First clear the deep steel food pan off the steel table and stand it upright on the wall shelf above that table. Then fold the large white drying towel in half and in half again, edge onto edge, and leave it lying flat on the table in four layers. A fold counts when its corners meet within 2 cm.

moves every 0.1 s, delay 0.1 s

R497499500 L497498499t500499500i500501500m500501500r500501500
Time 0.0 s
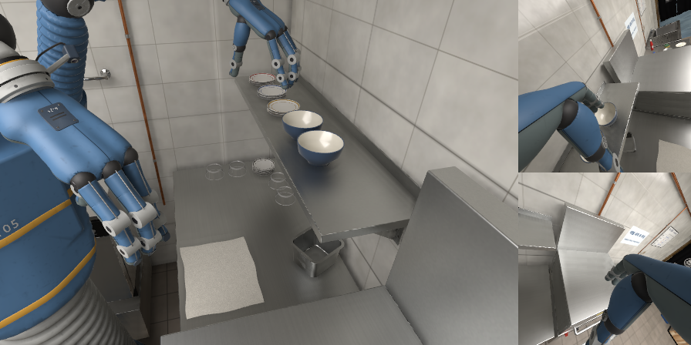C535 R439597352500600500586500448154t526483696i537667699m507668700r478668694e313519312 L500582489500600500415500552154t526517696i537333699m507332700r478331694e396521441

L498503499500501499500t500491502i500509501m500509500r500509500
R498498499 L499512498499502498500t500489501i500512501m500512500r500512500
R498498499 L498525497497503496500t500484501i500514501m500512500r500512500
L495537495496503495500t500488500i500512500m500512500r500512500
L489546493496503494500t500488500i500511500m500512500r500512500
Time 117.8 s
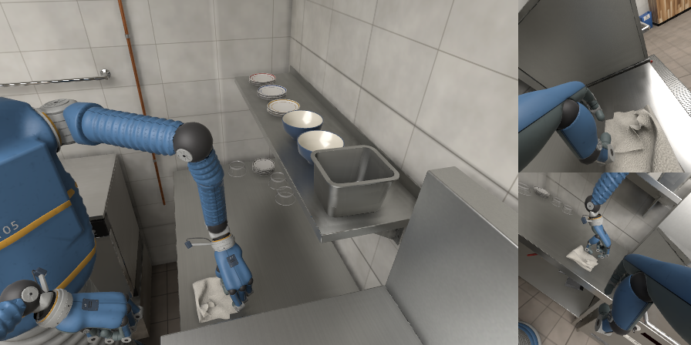C535 R394739378500600500595500532013t529548676i531603679m511570619r481565607e329649264 L476781433500600500446500584020t530457676i531393679m511430619r482435606e452610442

hold
R504503504 L498498499501500501500t500502500i499498499
R510508509 L497498499501501502500t500505500i499495499
R518514516 L496498497502502503500
R524519521e522515522 L496498497503502504500
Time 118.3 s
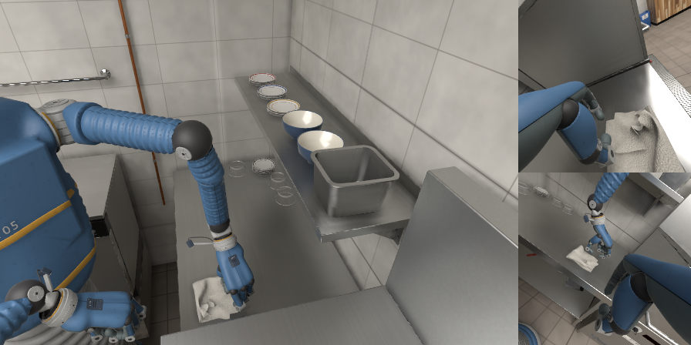C535 R397742381499600500595501532013t529548676i531603679m511570619r481565607e333650268 L475781433498600502447497585026t529461676i530389678m511430619r482436607e452610442

R530523525e524520527 L495497495503503505500
R533525527e524523531 L495497495504503506500
R535526529501501497500 L494498495504503506500
R535526530 L495498495504503506500
R535527529e521521535 L494498495504503506500
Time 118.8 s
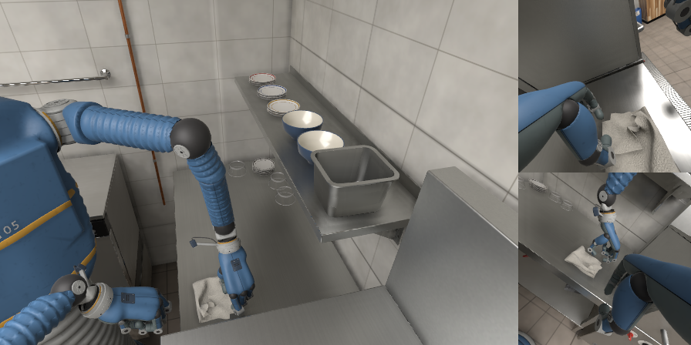C535 R413755394498600500595501532013t529548676i531603679m511570619r481565607e346659283 L473781431488599508452487587027t529462676i530388678m511430619r482436607e451607440

R535527529e519521536 L495497496503503505500
R535527529e517521537 L496498496503503505500
R534528528e515521538 L495499496504503506500
R532530524e512521536 L495500495503503506500
R529532520e508521534 L494500495503502504500
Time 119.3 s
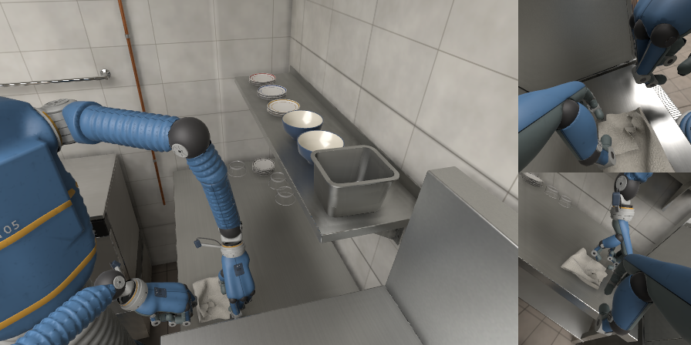C535 R430769408498600500595502532013t529548676i531603679m511570619r481565607e355667301 L471781430479597515458478588027t529462676i530388678m511430619r482436607e450606438

R523530514 L492501495502501502500
R517527509 L490503495
R512521505 L490504496
R508515503 L493504497
R504508501
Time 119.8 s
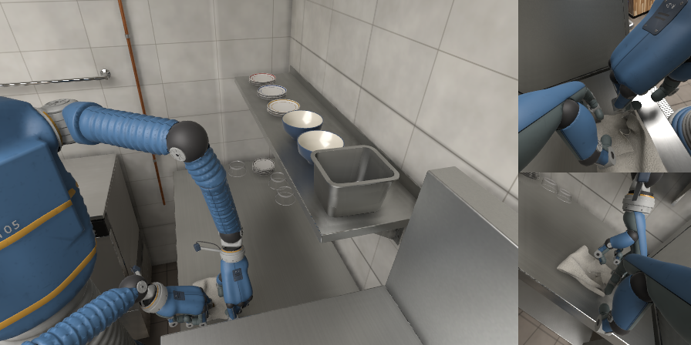C535 R439782412499600500595501532013t529548676i531603679m511570619r481565607e358672312 L468783428477596517459475588027t529462676i530388678m511430619r482436607e449607435

hold
hold
hold
hold
R498498500500500499500
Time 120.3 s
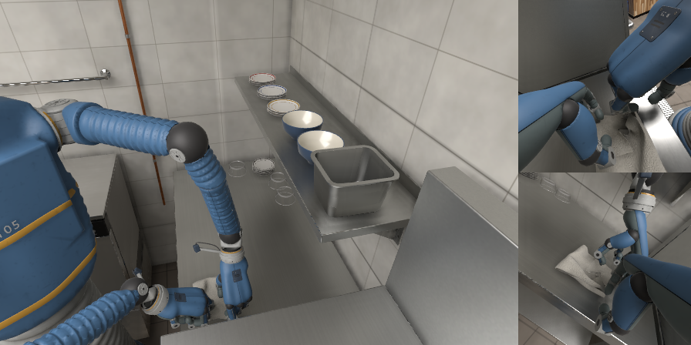C535 R439783412501600501595499531013t529548676i531603679m511570619r481565607e357673312 L468783428477596516459475588027t529462676i530388678m511430619r482436607e449608435

hold
L497498500
R499499500 L497498501
hold
hold
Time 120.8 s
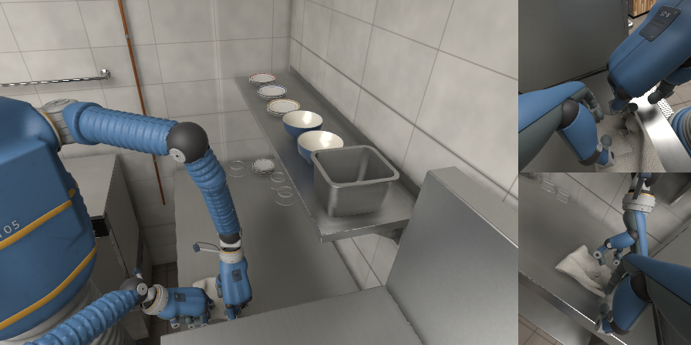C535 R440783412501600501595499531013t529548676i531603679m511570619r481565607e357674312 L468783428477596517460475588027t529462676i530388678m511430619r482436607e449608436

hold
R498501500e499504503 L498500499
R498504500 L498502499
R498508500 L498504499
R499509499 L498504500
R499508499 L498504500
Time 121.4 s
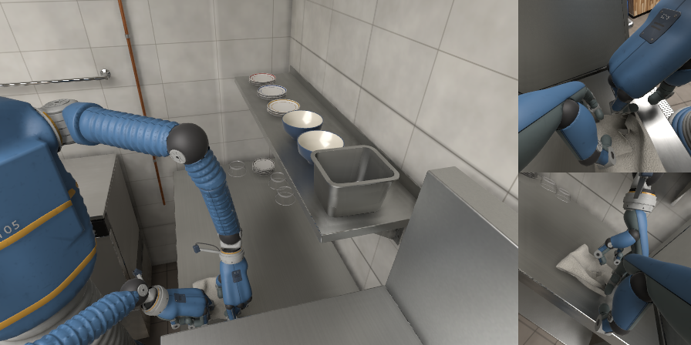C535 R439785413501600500595499532013t529548676i531603679m511570619r481565607e356676313 L468785428477596517460475588027t529462676i530388678m511430619r482436607e450610435

R499507500 L498503500
R499505500 L498502499
R498504500 L498501499
hold
R498500500
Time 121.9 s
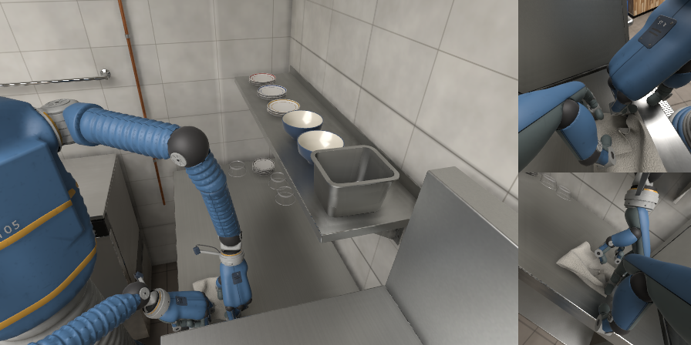C535 R440789413501600500595499532013t529548676i531603679m511570619r481565607e356677314 L468787428477596517460475588027t529462676i530388678m511430619r482436607e450611436

hold
hold
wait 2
R498497499
hold
hold
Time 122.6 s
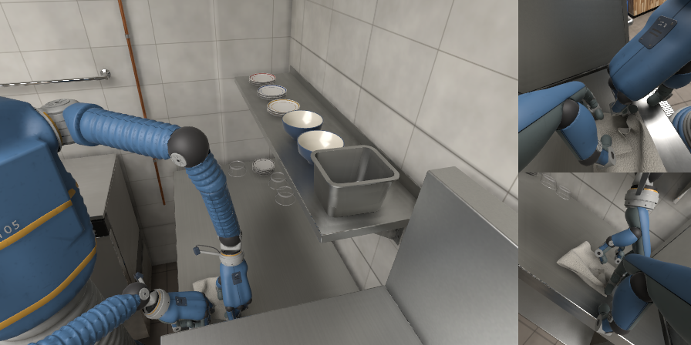C535 R440789413501600501595498531013t529548676i531603679m511570619r481565607e356677314 L468787428477596516459475588027t529462676i530388678m511430619r482436607e450611436

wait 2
L498499500
R499500499 L498500500
R499501499 L498501500
R498501500 L498501500i500499501
R498500500 L497501501
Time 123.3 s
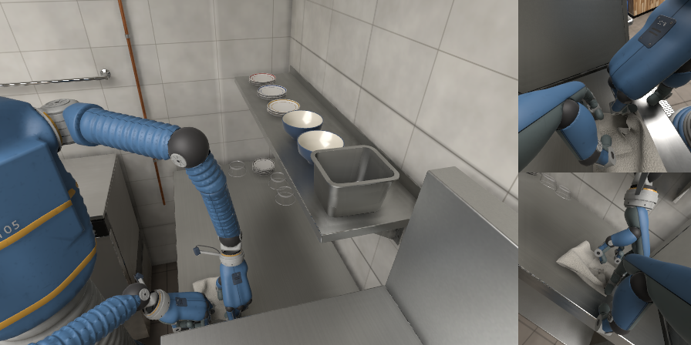C535 R440789412501600501595499532013t529548676i531603678m511570619r481565607e356677314 L468787428477596516459476588027t529462676i531389677m511430619r482436607e450612436

hold
hold
hold
R498500500500500501500 Li499498501
R499500500500500502500 Li499497502
R499501500499500502500
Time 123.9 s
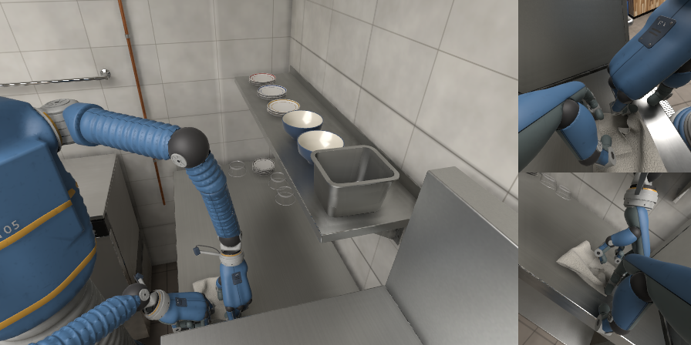C535 R440789412501600501595499532013t529548676i531603678m511570619r481565607e356677315 L468787428478596516459476588027t529462676i530389678m511430619r482436607e450612436

hold
R498500500 L498501501i499497502
L500501502501498500500
Ri500501501 L502501502501497500500i499496502
L503500504501495500500
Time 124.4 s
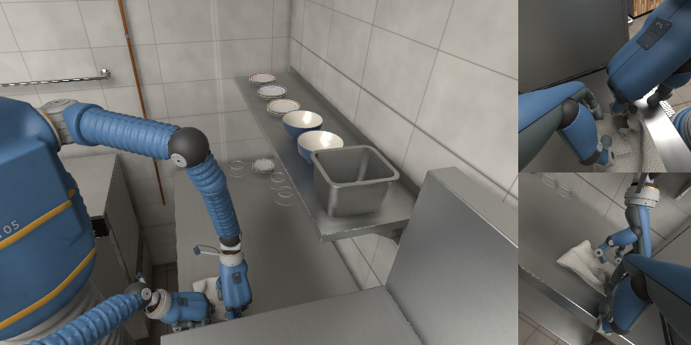C535 R440790412500600500595500531013t529548676i531602678m511570619r481565607e357676315 L468787428477596515458476588027t529462676i530389678m511430619r482436607e450612436

L504501504501494500500
R498501499 L505501505501493500500i499495502
L505501504501493500500
L506502504501492500500
R498500499 L505502504501493500500
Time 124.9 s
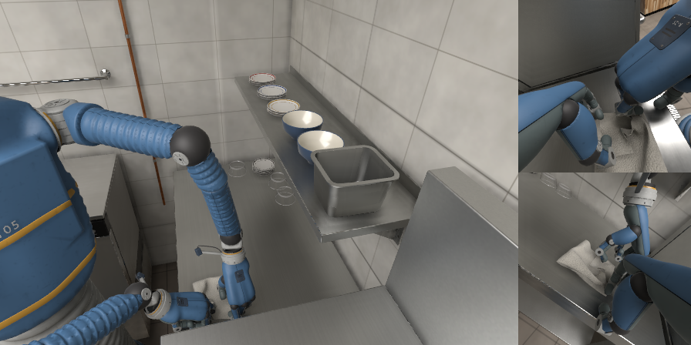C535 R440790412500600500595500531012t529548676i532603678m511570619r481565607e357676315 L471787429476596513450476583028t529462676i530389678m511430619r482436607e451612439

Ri499501501 L505502504501493500500i498495502
L504501504501494500500
R498501500 L503501503
L501501503502497500500i498494502
hold
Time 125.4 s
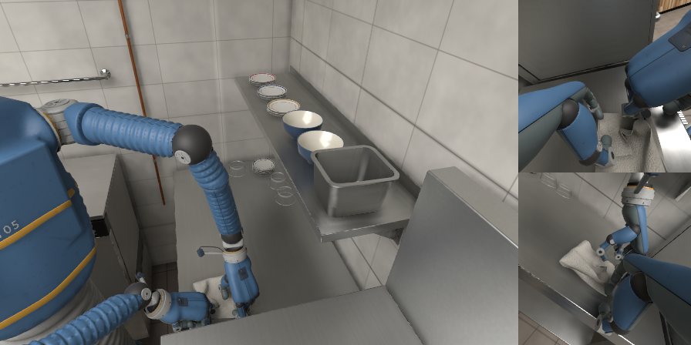C535 R440789413500600500595500531013t529548676i531603678m511570620r481565607e357676315 L474787430475596510443477579028t529462676i530388678m511430619r482436607e452612440

R497501499
hold
Li498495503
Ri500499501
hold
L497501503
L496501505
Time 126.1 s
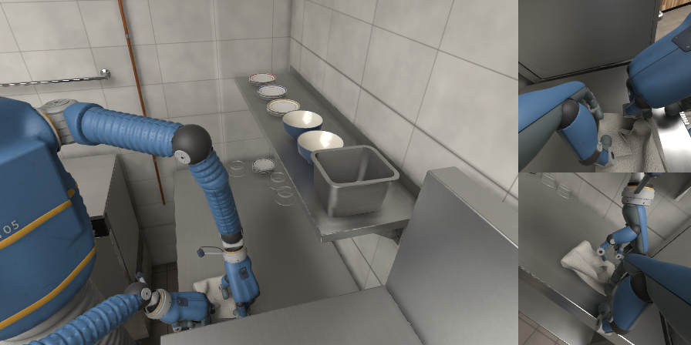C535 R440789413500600500595500531013t529548676i531603679m511570620r481565607e357676315 L474787430475596510442477578028t529462676i530388679m511430619r482436607e451612440

L496501506i499494502
L495501507
L495501507
L496498506
L497494504i499497501
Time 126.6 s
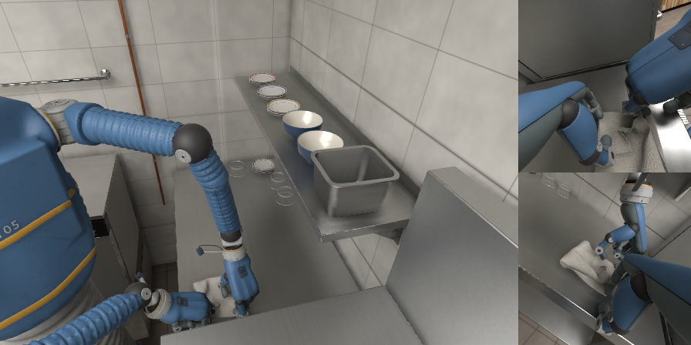C535 R440789413500600500595500531013t529548676i531603679m511570620r481565607e357676315 L473787432475596510442477578029t529462676i530385679m511430619r482436607e452612441

R498498499 L498488502i499498501
R497493499 L500483501i499500500
R496483498 L501481500499501498500i500503499
R494471498e506485491 L501485501497502494500i501504498
R491467496i500500499e505483487 L500489502495504491500
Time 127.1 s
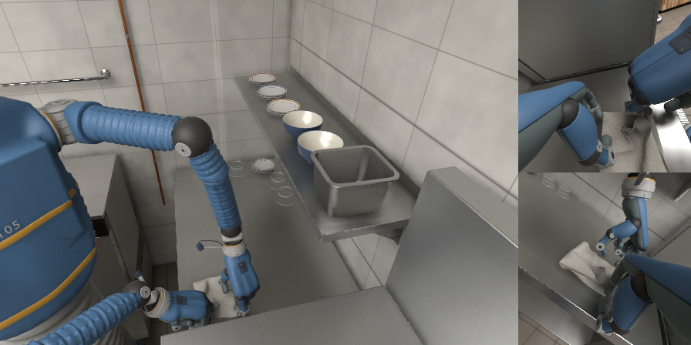C535 R439784412500600500595500531013t529548676i531603679m511570620r481565607e357673313 L474781433478597510442479579029t530462676i530386679m511430619r482436607e451606441

R486471495e502485485 L500493502494505488500
R486480495e501489489 L500495502494505488500i500501500
R490490496e501494495 L501497502495504489500
L502498502496503492500
L502498502497502494500
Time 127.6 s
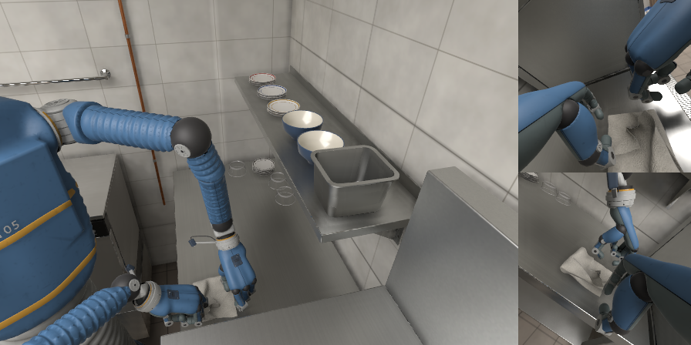C535 R435776410500600500595500531013t529548676i531603678m511570620r481565607e357670307 L476779434497600502445496584028t529463676i530388678m511430619r482436607e451608441

L501498502498501496500
hold
R498498500
hold
L498499499
hold
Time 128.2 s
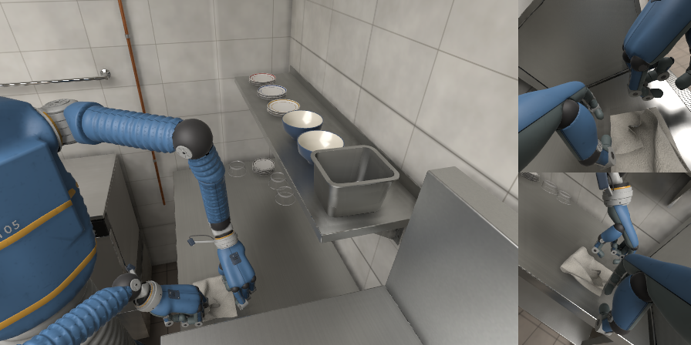C535 R435776410499600500595501531013t529548676i531603678m511570620r481565607e357669307 L477779434500600500446500584028t529462676i530388678m511430619r482436607e452609441

hold
R491497497 L496498500500503498500
R483494493 L493497501501506497500
R472492488e489499481 L488497502502510495500
R465490485e486499476 L486497503502513493500
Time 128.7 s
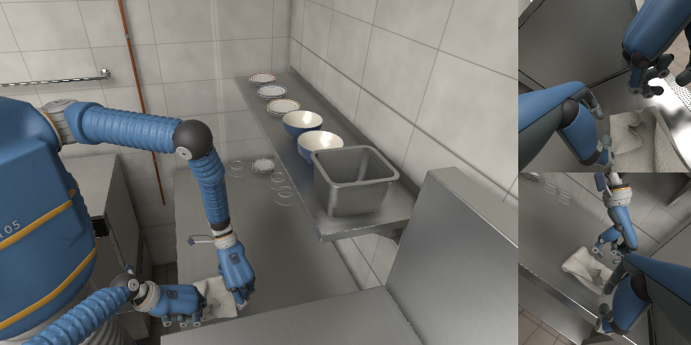C535 R432775409500600500595500531013t529548676i531603678m511570620r481565607e355669303 L476779434503600501450500587028t529462676i530388678m511430619r482436607e451609439

R462491485e485499477 L483497504502515491500
R466492486e488497480 L482498504503517491500
R473494490e492496486 L481498504503518491500
R481495492e495496490 L481500505503518491500
R489497495 L481500505502518490500
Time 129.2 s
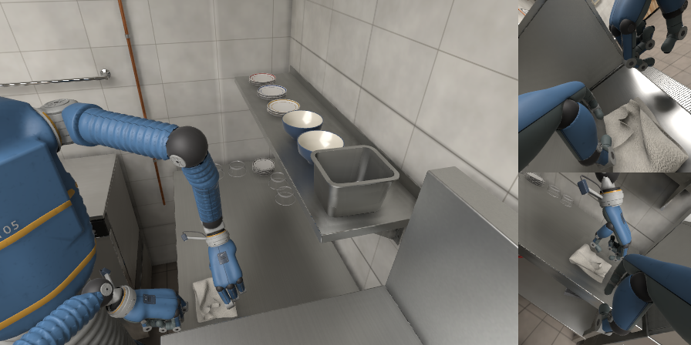C535 R417772403501600500595499531013t529548676i531603678m511570620r481565607e348670293 L470778436518598503474502597028t529462676i530388678m511430619r482436607e449612433

R495498498 L481501505501518490500
L481501504500518490500
L480502504499518490500
R499498500500500501500 L481503504499517490500
L482503503499516490500
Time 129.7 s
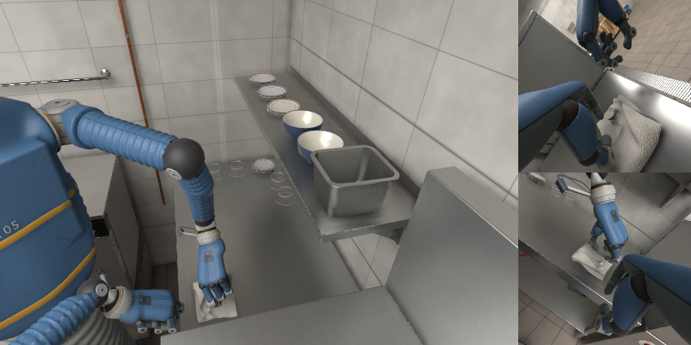C535 R416771402499600500595501531013t529548676i531603678m511570620r481565607e348669293 L462779438534594495504503600028t529462676i530388678m511430619r482436607e447620430

L484503503499514492500
L486502502499512493500
R498499499 L490501502500509495500
L492501501500507496500
hold
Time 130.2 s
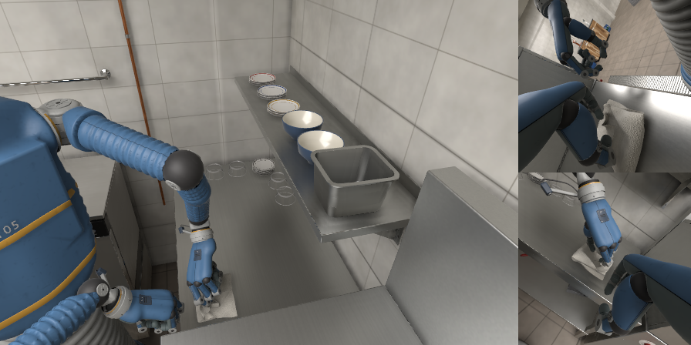C535 R415771402499600500595501531013t529548676i531603678m511570620r481565607e348669293 L457780438544589486524503597028t529462676i530388678m511430619r482436607e446627429

L497499500
hold
hold
L499499499500502500500t500492500i501508500
L500499499500505500500t500488500i501512500
L501499498500509500500i501512500
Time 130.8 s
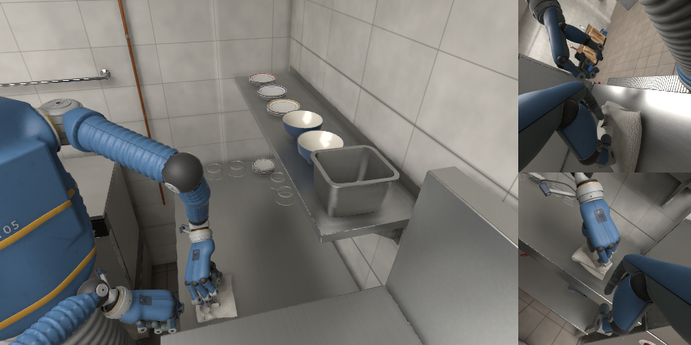C535 R415771402499600500595501531013t529548676i531603678m511570620r481565607e348669293 L457780438544588484529503596018t529456676i531394678m511430619r482436607e446628428

L501499497499512501500t500496500i501505500
L502500495499514501500t500499500i501504500
L502500495499515501500
L502500495499516501500t500498500i500502500
L503500496499515500500t500497500
